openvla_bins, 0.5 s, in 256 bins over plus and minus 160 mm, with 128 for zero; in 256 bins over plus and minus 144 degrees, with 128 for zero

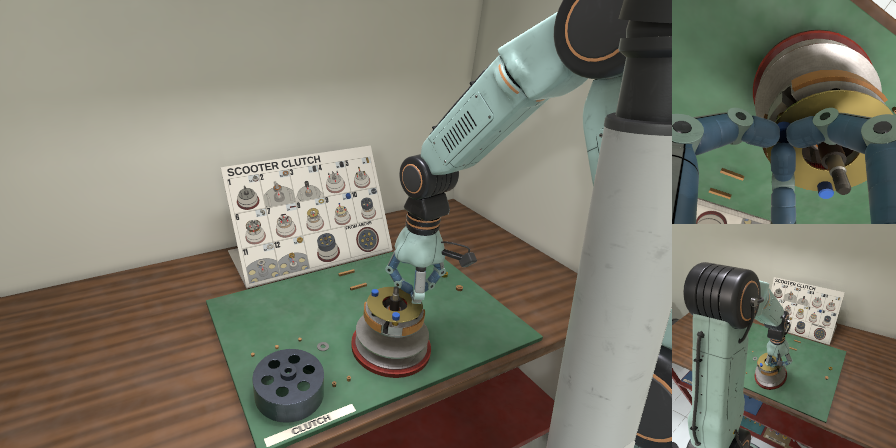R 152 138 848, -1 88 48, -90 20 -39, 8, tips 0 -12 131, 10 5 131, -10 5 131. Base. Camera 654, 1 -88 -48

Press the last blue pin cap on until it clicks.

128 130 128 128 128 128 0 128 129 128 127 127 127 129 128 128 128 128 128
